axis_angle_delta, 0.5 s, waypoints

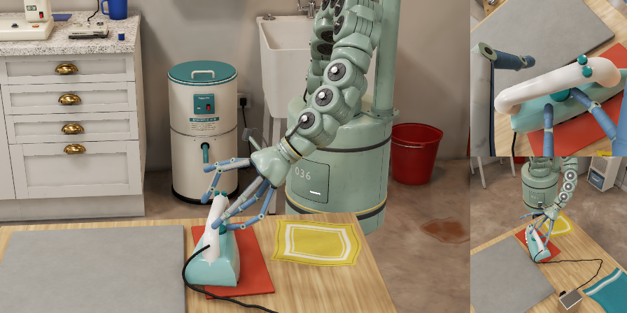R 584 74 134, 52 -52 -67, -51 44 -74, 70, tips 0 -41 191, 126 -41 175, 24 33 191, -24 33 191, -126 -41 175. Camera 1716 1118 972, -68 -60 -42, -66 75 -1

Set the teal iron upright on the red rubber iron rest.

position: -0.5 -0.6 0.0; rotation: -0.11 0.11 -0.99 18.5; gripper: 7.0; thumb: 0.0 0.0 0.0; index: 0.0 0.0 0.0; middle: 0.0 0.0 0.0; ring: 0.0 0.0 0.0; little: 0.0 0.0 0.0
